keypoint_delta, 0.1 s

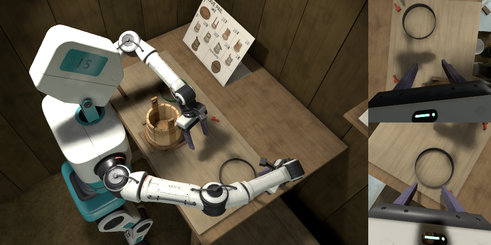R 301 1227 519, -28 94 21, 56 -3 83, 80. L 66 1176 697, 22 96 -18, -68 2 -73, 80. Base. Camera 1299, 0 83 56, 100 0 0

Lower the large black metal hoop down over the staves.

R512507497495498504505502496 L513542497514495489504498497 B500500500
